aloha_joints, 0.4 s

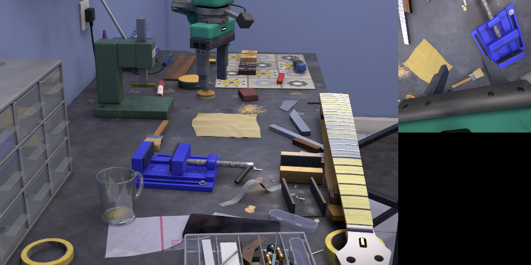R joints -22 16 8 17 -11 21 -5, 629 143 175, -1 0 -100, -36 93 1, 69. Torso joints 324. Camera -296 926 527, 73 -58 -37, -63 -78 -1
[-0.384, 0.277, 0.132, 0.303, -0.194, 0.366, -0.096, 0.63, 0.324]

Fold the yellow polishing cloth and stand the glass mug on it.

[-0.318, 0.313, 0.187, 0.264, -0.245, 0.375, -0.409, 0.50, 0.324]
